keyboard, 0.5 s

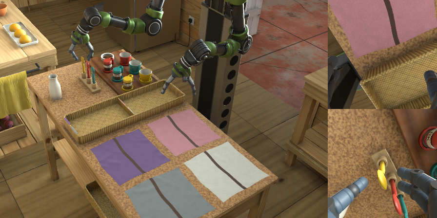R -388 1041 1754, 0 100 0, 98 0 22, 45, tips 0 -31 145, 12 31 146, -12 31 146. L 107 1057 1495, -5 100 -2, -100 -5 -8, 126, tips 0 75 145, 12 -74 147, -12 -74 147. Base. Camera 1183, 2 61 79, 100 -3 0

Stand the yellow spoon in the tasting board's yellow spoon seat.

R> f5
